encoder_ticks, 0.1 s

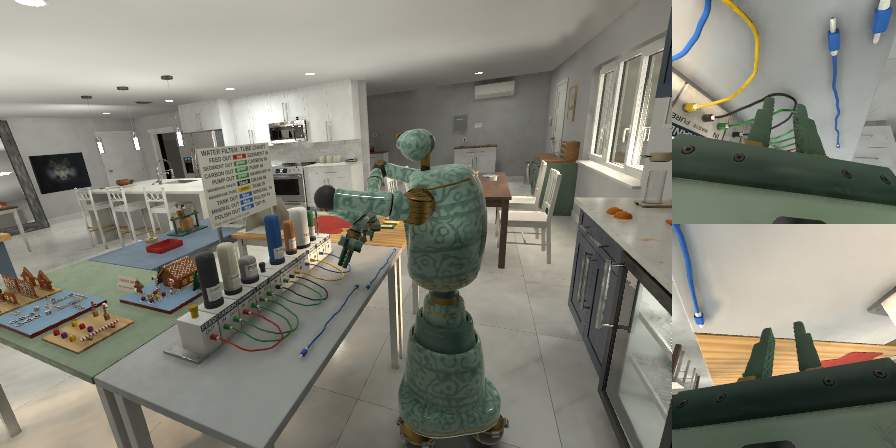R joints 116 20 -129 125 -136 99 -48, 411 -182 109, 27 -42 -86, 85 52 2, 24. L joints 111 20 -123 124 -140 107 -51, 404 167 109, 27 43 -86, -85 52 -1, 24. Torso joints 307. Base. Camera -147 1317 654, 43 -86 -27, -90 -42 -8
3366,2279,584,3465,497,3179,1507,24,3313,2277,646,3456,456,3265,1471,24,307,0,0,2048

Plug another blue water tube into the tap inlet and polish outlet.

3352,2319,572,3513,493,3220,1594,24,3275,2238,676,3458,477,3326,1578,24,305,0,0,2048
